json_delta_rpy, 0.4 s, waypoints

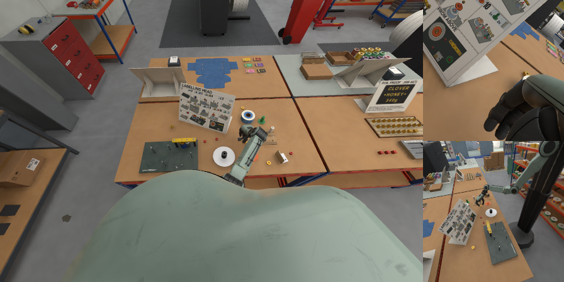R 471 -476 70, 0 1 -100, 92 -38 0, 36, tips 19 28 149, 31 84 150, 8 84 150, -13 48 80. Base. Head -26 59. Camera 90 -31 943, 45 -23 -86, -45 -89 0

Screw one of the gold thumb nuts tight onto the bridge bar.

{"arm": {"position": {"x": -11.2, "y": -27.8, "z": -27.7}, "rotation": {"roll": -0.6, "pitch": 0.0, "yaw": -0.2}, "thumb": {"thumb_x": 0.1, "thumb_y": 0.1, "thumb_z": 0.1}, "index": {"index_x": 0.0, "index_y": 0.1, "index_z": 0.2}, "middle": {"middle_x": -0.3, "middle_y": 0.1, "middle_z": 0.2}, "ring": {"ring_x": 0.0, "ring_y": -0.2, "ring_z": 0.2}}}
